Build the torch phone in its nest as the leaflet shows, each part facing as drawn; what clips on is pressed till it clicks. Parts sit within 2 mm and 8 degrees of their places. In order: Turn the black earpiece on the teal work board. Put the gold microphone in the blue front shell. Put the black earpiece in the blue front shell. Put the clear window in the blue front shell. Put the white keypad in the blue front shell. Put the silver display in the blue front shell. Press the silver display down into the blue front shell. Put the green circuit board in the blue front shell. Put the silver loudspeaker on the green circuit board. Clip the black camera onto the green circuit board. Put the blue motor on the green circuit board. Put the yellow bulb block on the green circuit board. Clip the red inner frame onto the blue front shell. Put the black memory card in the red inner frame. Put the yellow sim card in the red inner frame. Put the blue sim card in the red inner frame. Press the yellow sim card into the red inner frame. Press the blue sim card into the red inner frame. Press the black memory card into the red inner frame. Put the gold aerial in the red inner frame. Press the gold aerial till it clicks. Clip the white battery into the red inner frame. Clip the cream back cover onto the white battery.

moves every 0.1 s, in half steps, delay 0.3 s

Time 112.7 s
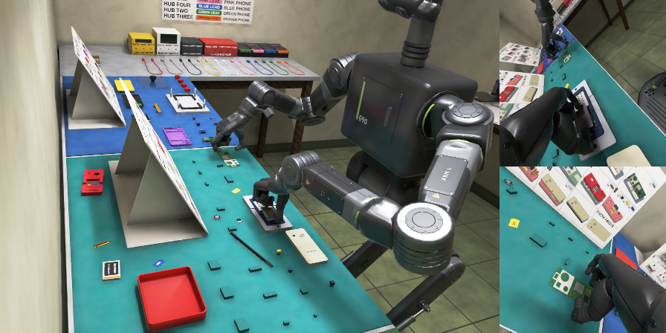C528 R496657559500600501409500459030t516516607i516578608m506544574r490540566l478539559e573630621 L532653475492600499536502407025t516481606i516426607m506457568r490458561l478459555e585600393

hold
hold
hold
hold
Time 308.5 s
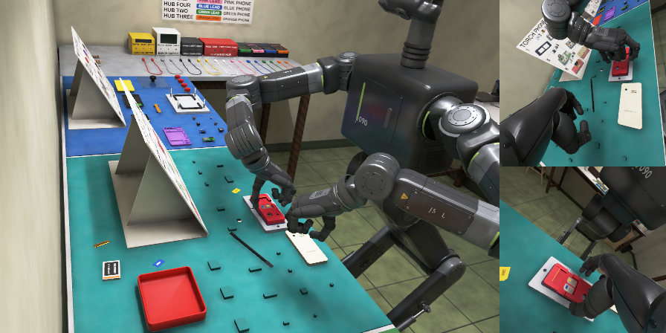C528 R532652482501600499593500537062t515508624i524585625m506585625r490540565l479539559e506595544 L547630425498600501588502453004t517467607i518439608m506457574r490460566l479461559e634590379

R484490497497542501500
R484488497497542501500
R486490496500540500500e494494530
R486490496500540500500e494492528
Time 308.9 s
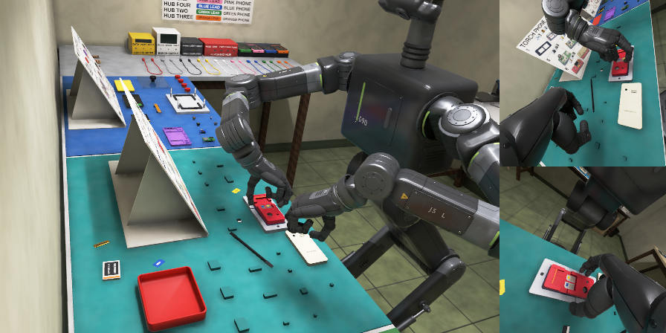C528 R529650480500600500599500512062t515508624i524585625m506585625r490540566l479539559e505595550 L547630425498600501588502453004t517467607i518439608m506457574r490460566l479461559e634590379

R485490496500540500500
R483492495498542499500
R485500496498540499500
R483506495500540500500
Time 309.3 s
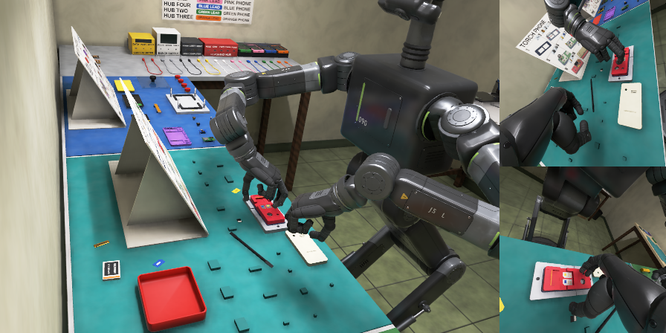C528 R525648478500600500599500483062t515508624i524585625m506585625r490540566l479539559e504595556 L547630425498600501588502453004t517467607i518439608m506457574r490460566l479461559e634590379

R483508493499540502500
R484508491499540502500
R484506491498542499500
R483504493498542499500e501496524
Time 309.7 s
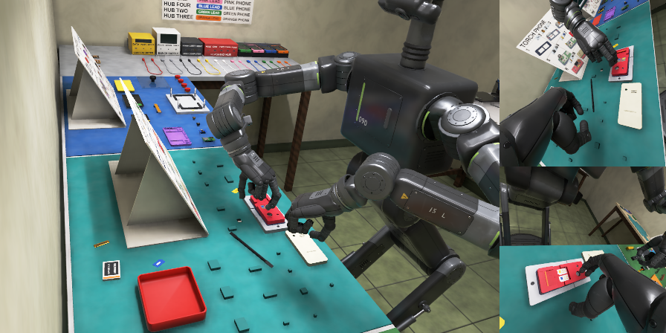C528 R521648476500600499590500456062t515508624i524585625m506585625r490540566l479539559e504595561 L547630425498600501588502453004t517467607i518439608m506457574r490460566l479461559e634590379

R483506493500540500500
R483506493499540502500
R486508492499540502500
R485506494500540500500
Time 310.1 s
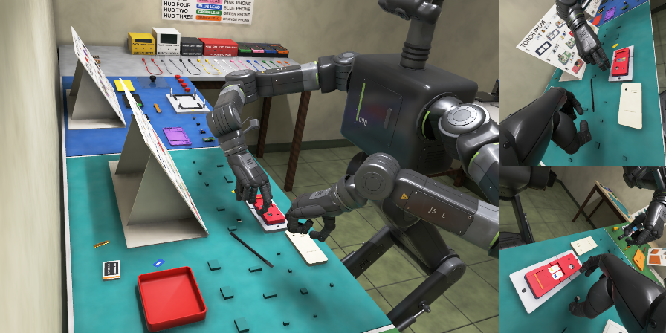C528 R517650474500600499573500432062t515508624i524585625m506585625r490540566l479539559e504596566 L547630425498600501588502453004t517467607i518439608m506457574r490460566l479461559e634590379

R483506493500540500500
R487504494498532499500
hold
R499500502499504502500
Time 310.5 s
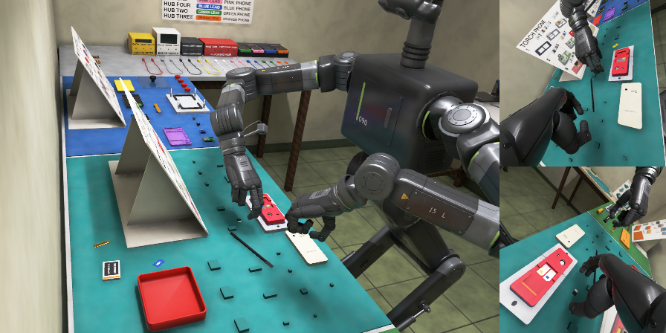C528 R513652471499600500552501414062t515508624i524585625m506585625r490540566l479539559e504596570 L547630425498600501588502453004t517467607i518439608m506457574r490460566l479461559e634590379

hold
hold
R501498503500500500500
Rt500498500i499503500m500495499
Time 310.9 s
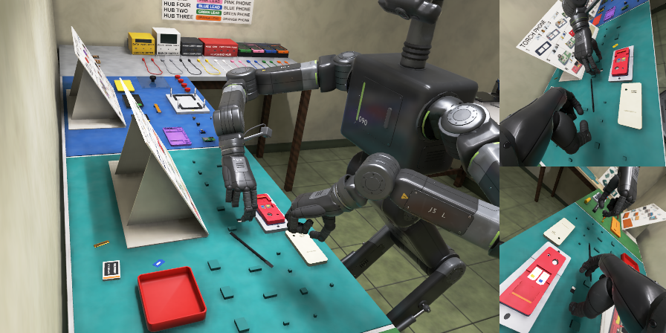C528 R511653470499600500539500408062t515508624i524585625m506585625r490540566l479539559e505596571 L547630425498600501588502453004t517467607i518439608m506457574r490460566l479461559e634590379

Rt500492501i497510501m499479490
Rt500485500i494516500m499465472
Rt500483499i494515499m500466457
Rt500487498i494510498m502479465
Rm501493481
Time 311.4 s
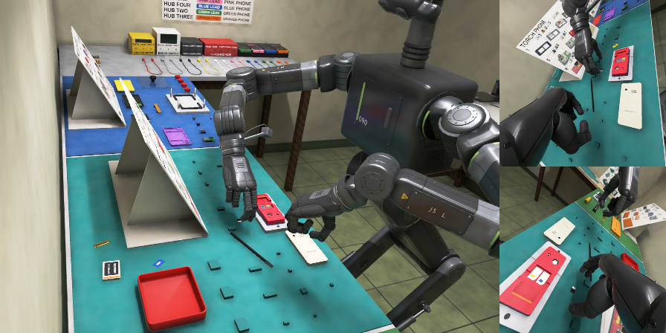C528 R511653470499600500539500408063t515506625i523589626m506578623r490540566l479539559e504596571 L547630425498600501588502453004t517467607i518439608m506457574r490460566l479461559e634590379

Rm500498493
Rm500500495
Rm500500495
Rm500500497
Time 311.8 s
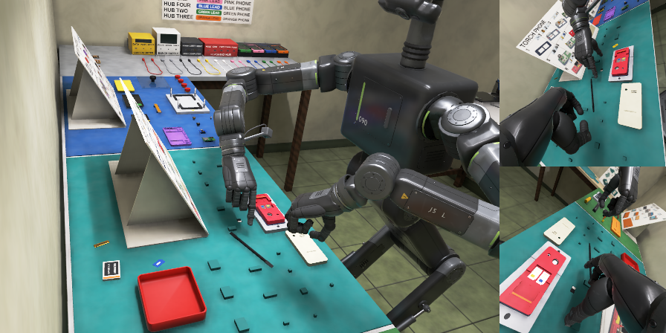C528 R511653470499600500539500408070t515489623i516604624m506544581r490540566l479539559e504596571 L547630425498600501588502453004t517467607i518439608m506457574r490460566l479461559e634590379

hold
hold
hold
hold
